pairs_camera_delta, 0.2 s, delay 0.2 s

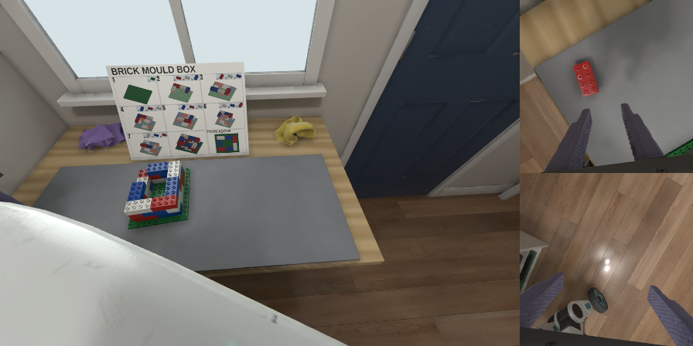R 539 318 271, 0 63 78, 39 72 -58, 128. L -546 121 454, 1 63 78, 27 -75 60, 46. Base. Head 22 51. Camera 532, 0 -63 -78

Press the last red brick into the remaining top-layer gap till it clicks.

R: position x=+0 y=+0 z=+0 | L: position x=-38 y=+21 z=-6 rotation rx=-0.3 ry=-6.3 rz=-6.7 | base forward=+0 left=+0 turn_left=+0.0 | head pan=-0.1 tilt=+0.0
